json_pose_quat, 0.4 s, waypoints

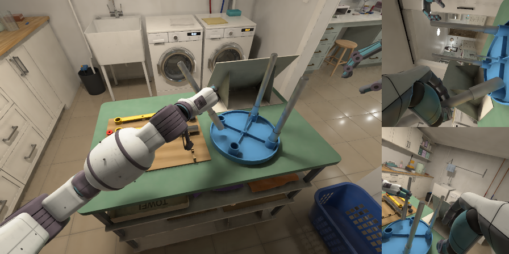R 698 -433 352, 11 38 -92, 75 57 33, 41, tips 21 27 153, 30 88 155, 6 89 154. L 756 17 205, 85 8 -52, -37 80 -48, 18, tips 21 -39 153, 30 -77 154, 6 -77 155. Base. Head 6 46. Camera 199 8 618, 69 7 -72, 10 -99 0
{"right": {"position": [0.698, -0.433, 0.352], "rotation": [0.031, -0.418, -0.886, -0.200], "gripper": 0.041, "thumb": [0.021, 0.027, 0.153], "index": [0.030, 0.088, 0.155], "middle": [0.006, 0.089, 0.154]}, "left": {"position": [0.756, 0.017, 0.205], "rotation": [0.474, -0.295, 0.821, -0.119], "gripper": 0.018, "thumb": [0.021, -0.039, 0.153], "index": [0.030, -0.077, 0.154], "middle": [0.006, -0.077, 0.155]}, "base": [0.000, 0.000, 0.000], "head": [0.101, 0.799]}

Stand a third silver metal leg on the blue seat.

{"right": {"position": [0.698, -0.434, 0.352], "rotation": [0.031, -0.418, -0.885, -0.200], "thumb": [0.022, 0.027, 0.153], "index": [0.030, 0.088, 0.154], "middle": [0.006, 0.088, 0.154]}, "left": {"position": [0.787, -0.038, 0.244], "rotation": [0.561, -0.077, 0.820, -0.085], "gripper": 0.003, "thumb": [0.023, -0.061, 0.145], "index": [0.030, -0.064, 0.149], "middle": [0.006, -0.068, 0.151]}}
